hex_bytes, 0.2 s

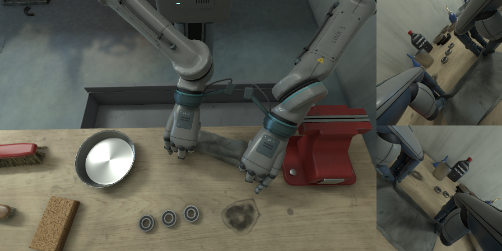R -18 515 178, -5 99 -12, -21 -13 -97, 0, tips 14 36 120, 21 49 119, 5 52 121, -12 48 120, -27 67 108. L 121 515 125, -4 99 -12, 52 13 84, 0, tips 14 -36 119, 22 -49 119, 2 -49 121, -12 -48 120, -28 -84 106. Camera 1438, -3 90 43, 100 4 0

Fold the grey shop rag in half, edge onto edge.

800800800800800800FFF7D970589C8168FC8767F889282B7F38A18147FE81D800800800800800800800FFF8008008008008008008008008008008008007FE80E7FE
